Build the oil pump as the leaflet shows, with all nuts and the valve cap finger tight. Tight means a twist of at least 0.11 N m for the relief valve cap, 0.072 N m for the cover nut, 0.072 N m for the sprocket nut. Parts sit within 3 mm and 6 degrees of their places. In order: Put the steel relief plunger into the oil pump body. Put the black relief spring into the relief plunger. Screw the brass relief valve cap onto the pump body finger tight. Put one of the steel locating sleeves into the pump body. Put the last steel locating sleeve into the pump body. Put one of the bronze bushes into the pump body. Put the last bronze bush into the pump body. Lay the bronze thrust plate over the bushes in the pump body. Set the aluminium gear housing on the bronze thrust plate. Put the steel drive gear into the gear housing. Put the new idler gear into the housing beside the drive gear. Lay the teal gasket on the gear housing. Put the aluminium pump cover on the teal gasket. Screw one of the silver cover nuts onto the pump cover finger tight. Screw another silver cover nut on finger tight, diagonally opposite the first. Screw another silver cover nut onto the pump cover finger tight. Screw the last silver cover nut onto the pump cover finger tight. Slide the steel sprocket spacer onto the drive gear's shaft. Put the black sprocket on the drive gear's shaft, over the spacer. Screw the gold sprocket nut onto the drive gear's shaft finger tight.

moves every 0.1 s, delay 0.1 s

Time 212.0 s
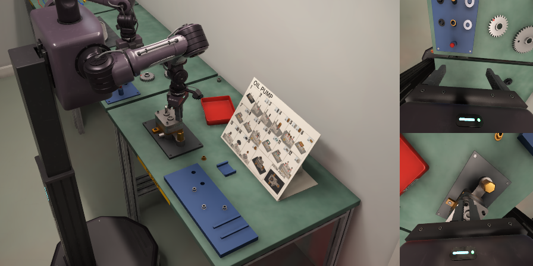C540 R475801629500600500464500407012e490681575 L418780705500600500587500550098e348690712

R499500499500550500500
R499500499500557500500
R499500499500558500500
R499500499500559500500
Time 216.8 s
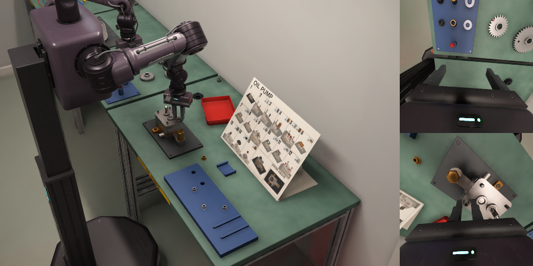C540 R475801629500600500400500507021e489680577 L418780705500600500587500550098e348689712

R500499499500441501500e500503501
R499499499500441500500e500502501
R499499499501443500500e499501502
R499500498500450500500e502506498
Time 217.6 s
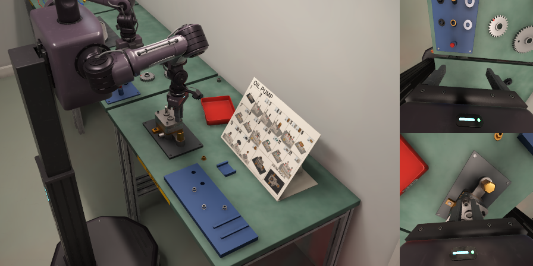C540 R475801629500600500465500406021e490681575 L418780705500600500587500550098e348690712

hold
hold
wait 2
R499499498500525500500
R499499498500550500500
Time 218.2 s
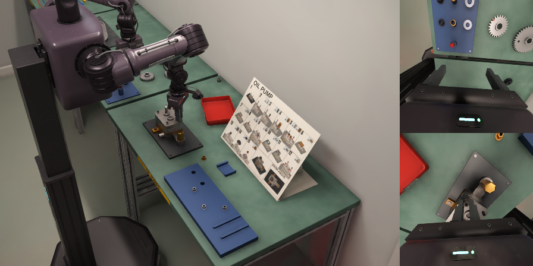C540 R475801629500600500460500408012e490683575 L418780705500600500587500550098e348690712

R499499499500558500500
R499499499500558500500
R499499499501558500500
R499499499501558500500
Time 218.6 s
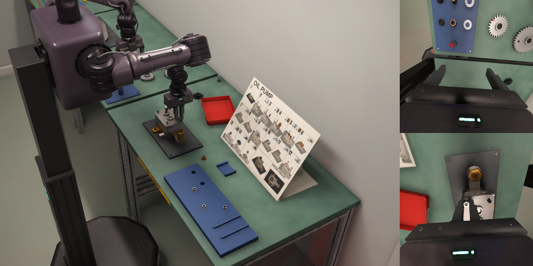C540 R475801629500600499408500462012e492689571 L418780705500600500587500550098e348690712

R499499499500559500500
R499499499500559500500
R499499499500558500500e500514496
R499499499500558500500
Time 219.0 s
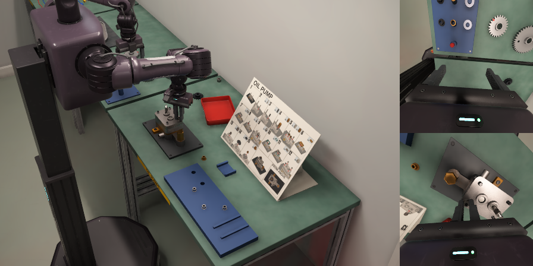C540 R475801629500600499413500549012e494698566 L418780705500600500587500550098e348690712

R499499499500558500500
R499499499500558500500
R500499499500558500500
R500499499500558500500e499505501
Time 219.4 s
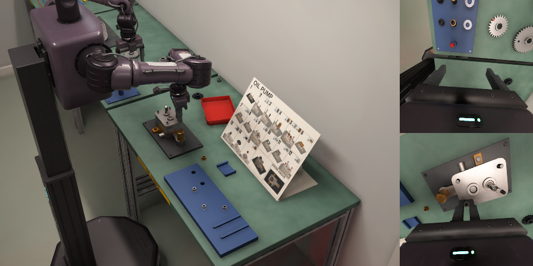C540 R475802629500600500495500600012e494706563 L418780705500600500587500550098e348689712

R500499499500559499500e500499502
R500499499500559499500e500498502
R500499499500558500500e499501502
R499499498500558500500e499500503
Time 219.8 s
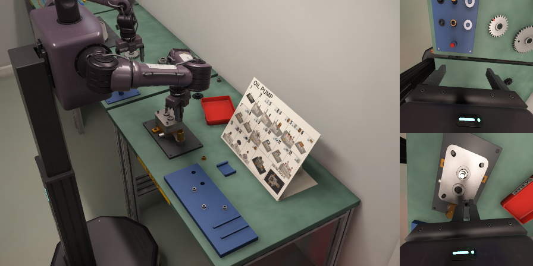C540 R475802629500600500567500574012e494706563 L418780705500600500587500550098e348690712

R499499498500558500500e500499501
R499499498500558500500e500499501
R499499498500559500500e499501502
R499499498500557500500e499501502
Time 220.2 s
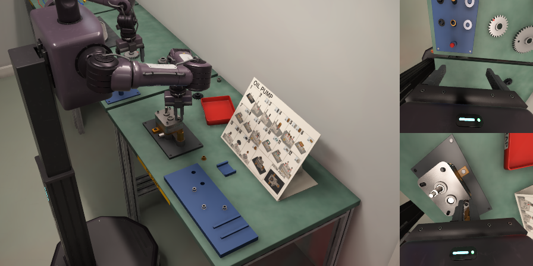C540 R475802629500600500599500483012e494706563 L418780705500600500587500550098e348689712

R499499499500550500500
R499499499500540500510
R499499499500523500509
R499499499500508500500
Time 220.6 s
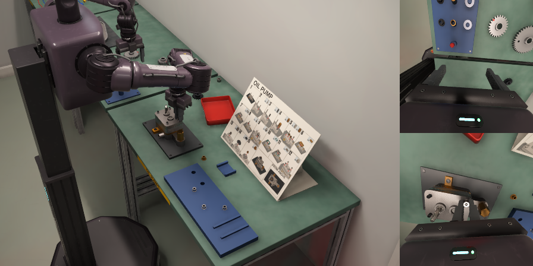C540 R475802629500600500568500427012e493708562 L418780705500600500587500550098e348689712

hold
R500499498500496500500
R500499498500475500500e501491504
R500499498500452500500
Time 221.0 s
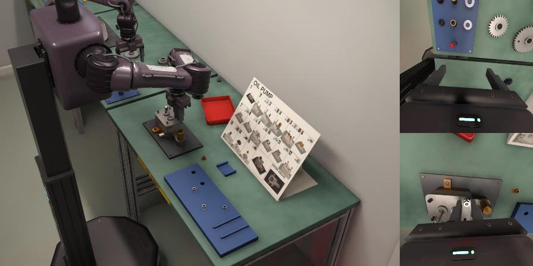C540 R475801629500600499569499427021e493707563 L418780705500600500587500550098e348689712

R499499499500443500500
R499499498500442501500e501483506
R500499499500442501500
R500499499501442500500
